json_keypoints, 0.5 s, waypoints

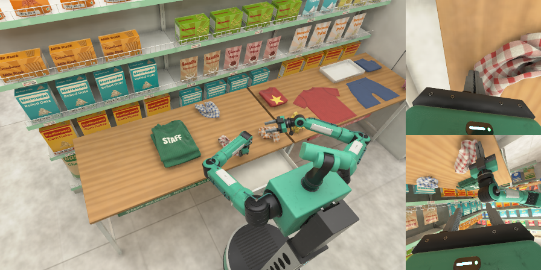R 583 -200 1070, 45 79 -41, -87 49 0, 60. L 601 -52 814, 3 0 -100, 99 -17 3, 2. Base. Camera -235 720 2359, 56 -30 -77, -43 -90 4
{"right": {"points": [529.0, -295.2, 1119.9, 617.3, -219.8, 1070.0, 548.0, -180.5, 1070.3]}, "left": {"points": [597.3, -51.6, 933.5, 612.0, -53.9, 813.9, 590.3, -50.2, 813.2]}, "base": [0.0, 0.0, 0.000]}

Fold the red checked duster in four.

{"right": {"points": [529.0, -295.2, 1120.2, 617.3, -219.7, 1070.2, 547.9, -180.4, 1070.5]}, "left": {"points": [608.8, -44.1, 967.2, 624.6, -46.4, 847.7, 601.3, -42.5, 846.9]}, "base": [-0.1, -0.1, 0.000]}
